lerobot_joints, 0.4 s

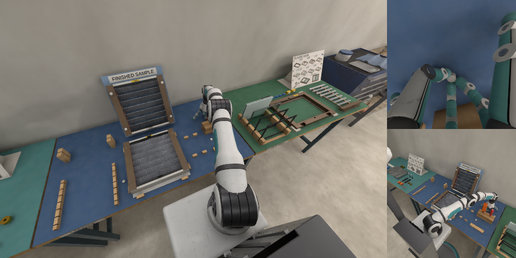R joints 22 75 43 0 62 144, 735 -269 16, 0 0 -100, -97 -25 1, 14, tips 0 -15 146, 108 -35 134, 9 12 146, -9 12 146, -105 -34 136. Torso joints 753. Base. Camera 15 154 846, 59 -26 -77, -40 -92 0
{"j1.pos": 21.7, "j2.pos": 74.8, "j3.pos": 43.4, "j4.pos": -0.2, "j5.pos": 61.9, "j6.pos": 143.7, "grip.pos": 9, "thumb_x.pos": 0.0, "thumb_y.pos": -15.0, "thumb_z.pos": 145.9, "index_x.pos": 107.9, "index_y.pos": -34.8, "index_z.pos": 133.8, "middle_x.pos": 8.8, "middle_y.pos": 12.3, "middle_z.pos": 145.9, "ring_x.pos": -8.8, "ring_y.pos": 12.0, "ring_z.pos": 146.2, "little_x.pos": -105.2, "little_y.pos": -34.4, "little_z.pos": 135.8, "t1.pos": 753.4, "forward.pos": 0.0, "left.pos": 0.0, "turn_left.pos": 0.0}

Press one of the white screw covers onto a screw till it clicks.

{"j1.pos": 21.7, "j2.pos": 73.9, "j3.pos": 44.2, "j4.pos": -0.2, "j5.pos": 62.0, "j6.pos": 143.7, "grip.pos": 8, "thumb_x.pos": 0.0, "thumb_y.pos": -13.9, "thumb_z.pos": 145.3, "index_x.pos": 107.7, "index_y.pos": -35.1, "index_z.pos": 134.0, "middle_x.pos": 8.1, "middle_y.pos": 11.7, "middle_z.pos": 145.4, "ring_x.pos": -8.0, "ring_y.pos": 10.5, "ring_z.pos": 145.5, "little_x.pos": -109.1, "little_y.pos": -35.3, "little_z.pos": 131.9, "t1.pos": 753.4, "forward.pos": 0.1, "left.pos": 0.2, "turn_left.pos": 0.0}
